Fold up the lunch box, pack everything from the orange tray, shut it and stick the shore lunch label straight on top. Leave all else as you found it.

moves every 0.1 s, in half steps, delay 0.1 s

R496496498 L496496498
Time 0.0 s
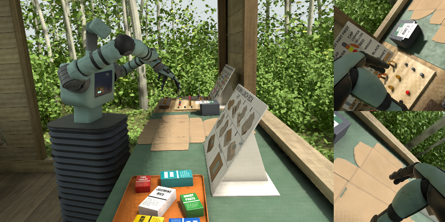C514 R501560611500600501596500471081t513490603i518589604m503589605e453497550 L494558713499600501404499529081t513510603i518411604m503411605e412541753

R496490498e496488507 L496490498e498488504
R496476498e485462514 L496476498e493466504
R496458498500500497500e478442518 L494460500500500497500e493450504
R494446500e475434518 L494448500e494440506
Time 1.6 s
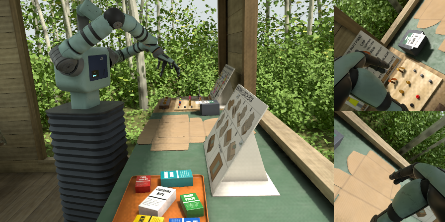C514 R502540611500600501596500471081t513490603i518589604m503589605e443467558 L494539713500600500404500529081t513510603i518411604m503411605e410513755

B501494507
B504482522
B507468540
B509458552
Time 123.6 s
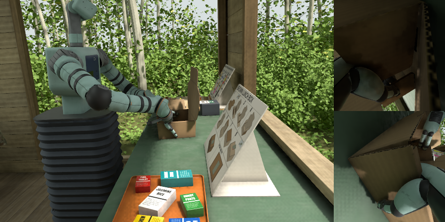C514 R507605555542591497500503600011t511528604i517549603m504555603e439542485 L511598619585549522477495597000t511468604i518459604m502457605e431568695

Rt501506498i501494499m500494501
Rt498489500i501494500
Rt499489500m500494501
Rt499488499i501494499m500494500
Rt500488499i500492497m500495500
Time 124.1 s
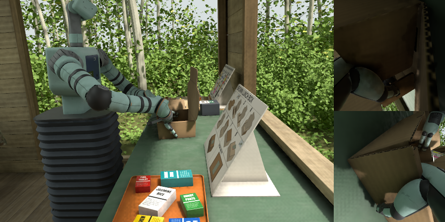C514 R507605556542591499499501600016t509519604i518546604m504549604e439543485 L511598619584549522477495597000t511468604i518459604m502457605e431568695

Ri499490495
Ri498490495m500497500
hold
hold
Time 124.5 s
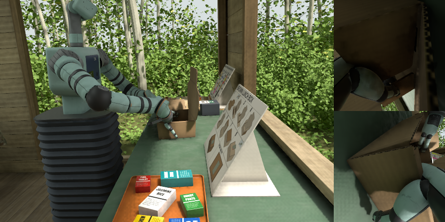C514 R507605557542591501498500600022t509509603i519543603m504545604e439543485 L511598619584549522477495597000t511468604i518459604m502457605e431568695

R503532492503498492500 L511520503
R503532492503500489500 L513518502
R503532492502500487500 L511518500
R503532492502498487500i498494497m500500499 L511516500
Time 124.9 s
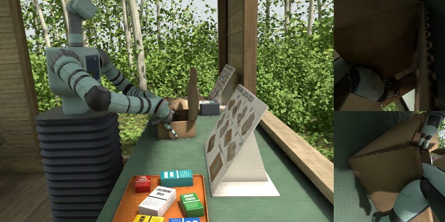C514 R507605557543590501498500600022t509509603i519542603m504544605e438543484 L511598619584549522478495597000t511468604i518459604m502457605e432568695

R503534492502498487500i498491495
Ri498490494m500500498 L510516502
Rm500500499
Ri497490494
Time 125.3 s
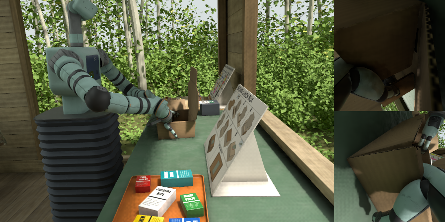C514 R507605557545590501498500600022t509509603i520542602m504544603e438544484 L511598619584549522477495597000t511468604i518459604m502457606e432568694

Rm500500501
hold
R504534493
hold
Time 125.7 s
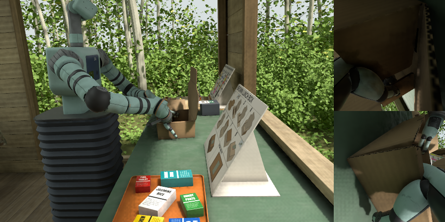C514 R506605557544590501497500600021t509509603i518541602m504544604e438544484 L511598618584549522478495597000t511468604i518459604m502456606e432568694

Rt503502501i500509503m500500501
R506530492502502490500t504510501i500505503m500501501
R505524490500502492500t504526496i499495498m500496498
R503520492500502494500t505539488i499482491m501490495
R503514492500502497500t504536485i499480488m501489493 L508516503
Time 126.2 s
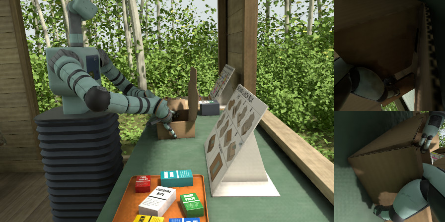C514 R506605556544590499499501600010t513522603i517544603m504544604e438543484 L511598618584549522478495597000t511468604i518459604m502457606e432568694

R502512490500500497500t505534484i499478488m500485493
R500510492500500497500i499477487
R502508493i499481490
Ri499480488m501487493
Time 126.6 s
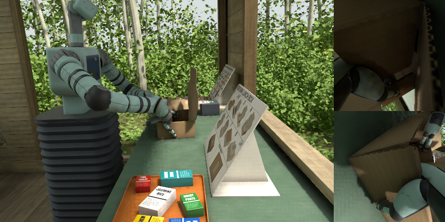C514 R506605555543590497500503600003t512525603i517541603m504542604e438543484 L511598618584549522478495597000t511468604i518459604m502457605e432568694

R500510492
R502510490
hold
hold
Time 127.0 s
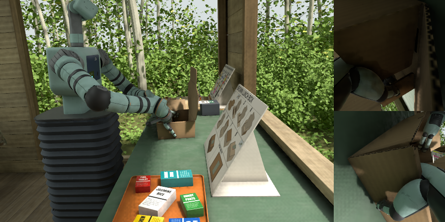C514 R506605555544590497500503600003t513525603i517541603m504542605e438543483 L511598618584549522478495597000t511468604i518459604m502457606e432568694

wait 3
R502514490
R502518490
R502522490
R502526490
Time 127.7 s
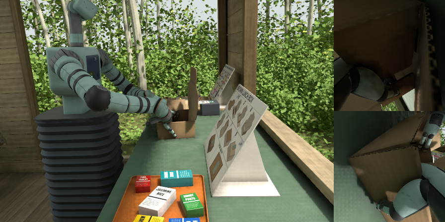C514 R506605555544590497500503600003t512525603i517541603m504541605e438543484 L511598618584549522478495597000t511468604i518459604m502457606e432568694

R502528490
R502532490
hold
R502534490
hold
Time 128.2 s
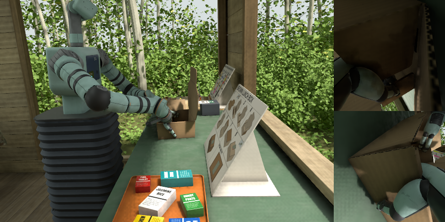C514 R506605555543590497500503600003t512525603i517540603m504541605e438543484 L511598618584549522478495597000t511468604i518459604m502456606e432568694

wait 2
R502530493 L507510502501498501500t503480492i499509496m501507497
R502526496500500497500e497508500 L503504500500498506500t500501500i500501500m500501500
R501522499497500497500 L501498499501498507500i500499500m500499500
R499516501496500498500 L500494497501500510500t500501500i500499500m500498500
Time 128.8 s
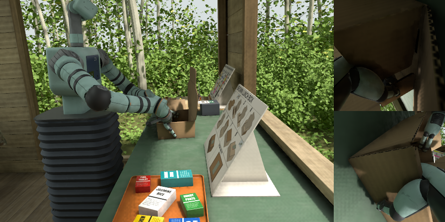C514 R506605555543590497500503600003t512525603i517540603m504541605e439542484 L511598618583551522477495597000t511469605i518458604m502456606e433568694

R497514503 L500488497498500513500t500501500i500498500m500497500
R497510506496500498500 L497486497498500513500i500497500m500497500
L497488500500500514500t501507499i500490500m500490499
L499490501500500517500t502513499i500484501m501486500
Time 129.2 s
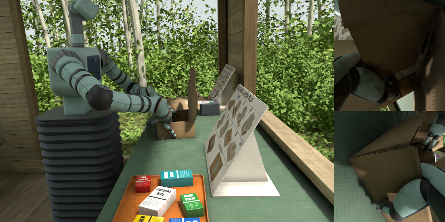C514 R506605556543590495499505600003t512525603i517540603m504541604e439541484 L510597617577560522478493597005t511471605i518455604m502453606e437564695

L501490501500500517500t502516500i500480501m501484500
L501490501498500518500t501516500i500481501m501483500
L500488503497500523500i500488500
L503484503496502525500
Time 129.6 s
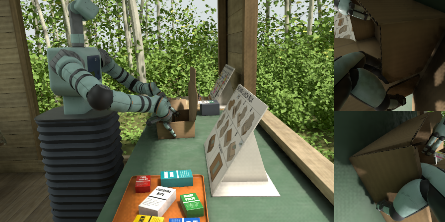C514 R506605556543590495499505600003t512525603i517540603m504541604e439541484 L510596618570568522479491597038t512486605i518435605m503436605e441560696

L506482506494504528500
L506478506492502532500
L507476507491500534500
L506474506489500532500
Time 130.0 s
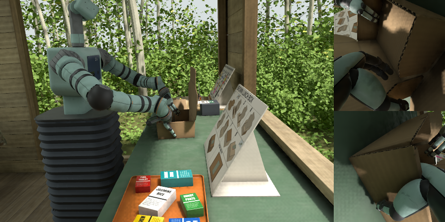C514 R506605556543590495499505600003t512525603i517540603m504541604e439541484 L510592618551584517483491598050t513492604i518429605m503429605e449549698

L504474504489500532500
L500476503491498531500
L497476503492496532500
L496476501491496534500
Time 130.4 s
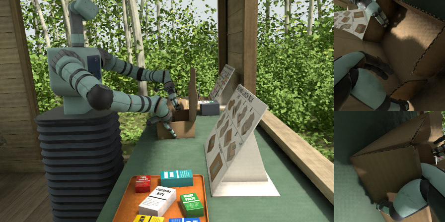C514 R506605556543590495499505600003t512525603i517540603m504541604e439541484 L510588618529595511484494598050t513492604i518429605m503429605e454542698

L493476501489498532500
L490474501489498529500
L487474504489496524500
L486474511488494519500
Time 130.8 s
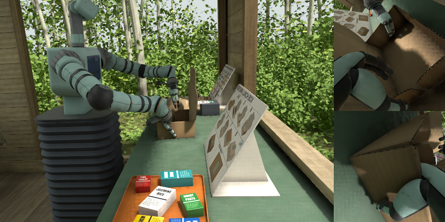C514 R506605556543590495499505600003t512525603i517540603m504541604e439541484 L507584618509600505483497598050t513492604i518429605m503429605e456538697

L481470532487490510500
L474468557486486502500
L470470576484482498500
L469472587485480495500
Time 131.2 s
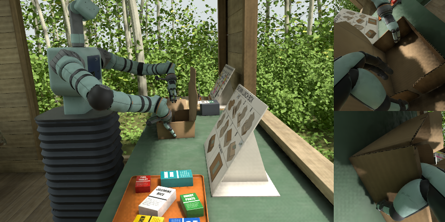C514 R506605556543590495499505600003t512525603i517540603m504541604e439541484 L503577624501600495475505597050t513492604i518429605m503429605e450535705

L472476593486480494500
L476482594486482494500
L482496589486484494500
L488512580487486493500
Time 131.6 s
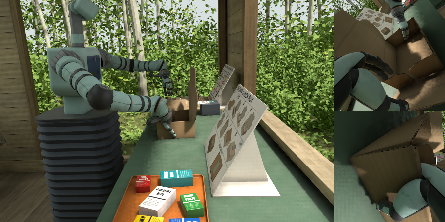C514 R506605556543590495499505600003t512525603i517540603m504541604e439541484 L497572644507599484462517591050t513492604i518429605m503429605e432529721

L493528568489490494500
L494536555492492497500
L496526531496496498500
hold
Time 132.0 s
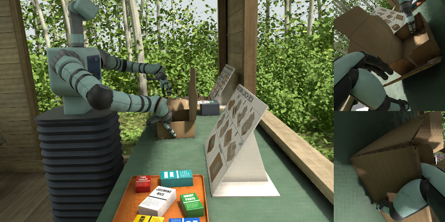C514 R506605556543590495499505600003t512525603i517540603m504541604e439542484 L496577658512596476455527585050t513492604i518429605m503429605e418530726

L500500500
Rt504532483
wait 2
L499496501
hold
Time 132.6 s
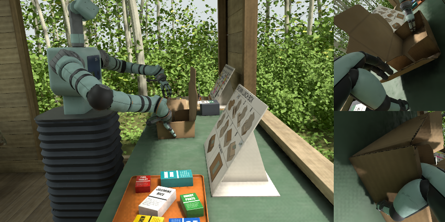C514 R506605556543590495499506600003t512525603i517540603m504541604e439542484 L496578660513596476455527585050t513492604i518429605m503429605e417531726

hold
hold
L501528501499500499500
L504556504497502497500
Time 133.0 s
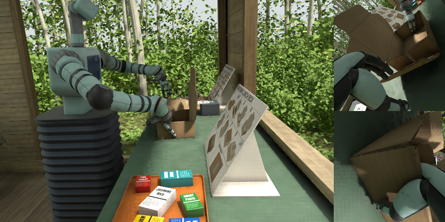C514 R506605556543590495499505600003t512525603i517540603m504541604e439542484 L496580660513596476455528585050t513492604i518429605m503429605e417533725

L506558506496502498500
L507548502496502498500e500538486
L503530486494500497500e503526489
L501512469493500496500
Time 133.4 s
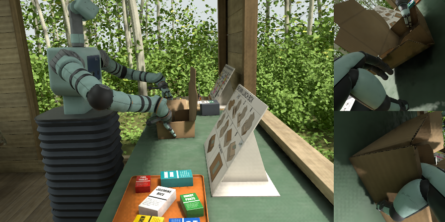C514 R506605556543590495499506600003t512525603i517540603m504541604e439541484 L497591659514595472457532584050t513492604i518429605m503429605e417542722

L501494460496502496500
L501480455494506497500
L503474451492510497500
L507470446490514495500
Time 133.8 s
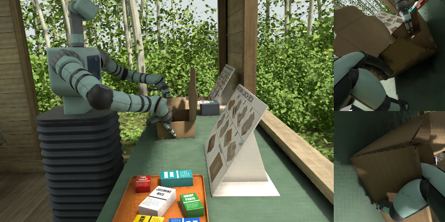C514 R506605556543590495499506600003t512525603i517540603m504541604e439541484 L498589650515593467460536584050t513492604i518429605m503429605e419544721

L507470444489516494500
L506474439487518495500
L507478438486520497500
L507480438489520497500
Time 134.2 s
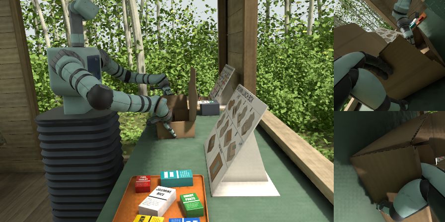C514 R506605556543590495499506600003t512525603i517540603m504541604e439541484 L499583637514589458473545585050t513492604i518429605m503429605e425548716

L507486438493516498500
L504496438499512499500
L500504442504508499500
L500512448510506502500i499499500
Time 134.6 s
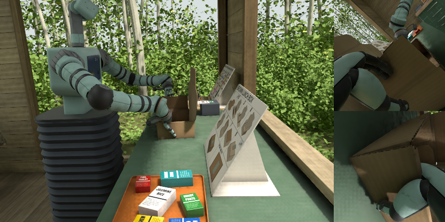C514 R506605556543590495499506600003t512525603i517540603m504541604e439541484 L500581623510588453483548586050t513492604i518430605m503429605e434553708

L503526456517506503500
L504538463521506502500
L504546475525506504500i500496500
L502548484528508504500
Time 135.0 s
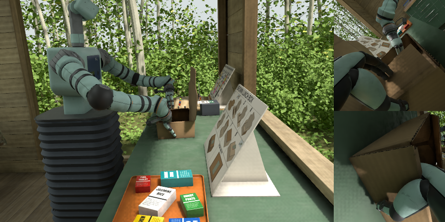C514 R506605556543590495499505600003t512525603i517540603m504541604e439541484 L500589614506593465486536592050t512492604i517430605m503430605e442552702

L502542493531508504500i500499500
L501534499531508504500i500501500
L501524504532506502500
L503520509532504502500
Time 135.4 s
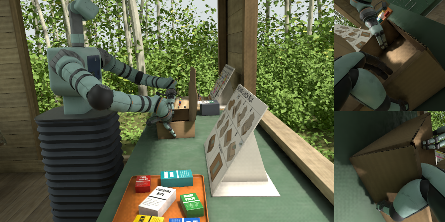C514 R506605556543590495499506600003t512525603i517540603m504541604e439541484 L501598614501599486492514599051t512492604i517429605m503428605e449550697

L507516510534502504500
L511514509532500502500i501501501m500501501
L508508506520500501500m500502501
L504502504
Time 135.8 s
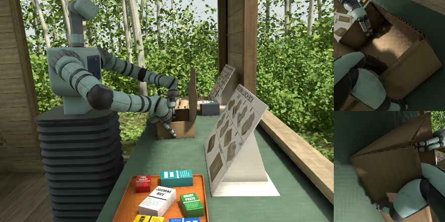C514 R506605556543590495499505600003t512525603i517540603m504541604e439541484 L502602617500599510493490599051t512492604i518429606m503428606e457544692

hold
hold
Lt500497500i499499499
Lt500495500i499498499m500501499
Lt500495500
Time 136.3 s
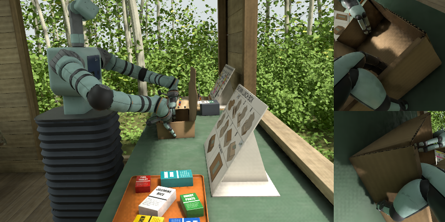C514 R506605556543590495499506600003t512525603i517540603m504541604e439541484 L502602617500599511493489599050t513491604i518429605m504429606e457544692

Lt500495500i500499500
Lt500496500m500501500
Lt500496500m499500500
Lt500496500
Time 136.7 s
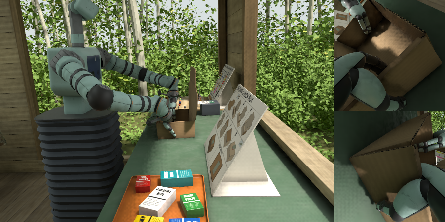C514 R506605556543590495499506600003t512525603i517540603m504541604e439541484 L503602617500599511493489599046t513486604i518427605m504428605e457544692

hold
Lt500497500
Lt500497500
Lt500497500
Lt500497500
Lt500497500m501500500
hold
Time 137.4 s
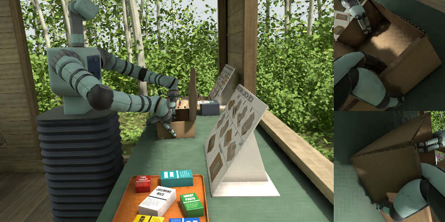C514 R506605556543590495499506600003t512525603i517540603m504541604e439541484 L503602617500599511493489599039t513479604i518427605m504427605e457544692

Lt500497500
Lt500497500
Lm499500500
Lt500497500
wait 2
Lt500495498i500506500m500503500
Lt502480492i500517499m500509499
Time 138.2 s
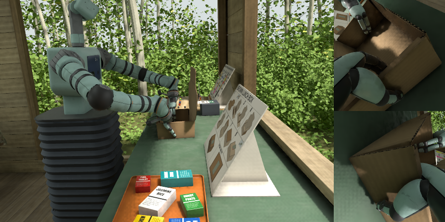C514 R506605556543590495499506600003t512525603i517540603m504541604e439541484 L503602617500599511493489599036t513475605i518426605m503426605e457544692

Lt504467483i499527496m500514498
Lt505465480i499526494m500513497
Lt505465479i499522493m500511497
Li500523493m501510498
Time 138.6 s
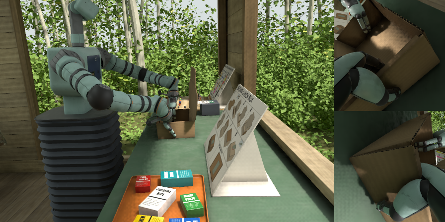C514 R506605556543590495499506600003t512525603i517540603m504540604e439541484 L503603618500599511493489599021t513469603i517437605m503435604e457544692

hold
Lt506466479i500519494m500506499
Lt506465478i499515494m500507498
Lt506466479i499514495m500505499
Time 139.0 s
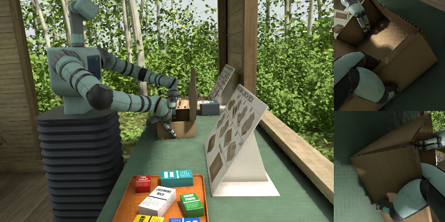C514 R506605556543590495499506600003t512524603i517540603m504540604e439541484 L503603619500599511493489599007t513465602i518447603m504444602e457544692

hold
Lt506468479i500515494
L497496489499502493500t505473484i500512496m500501500
L499498493498502480500t504476487i500509497m500499500
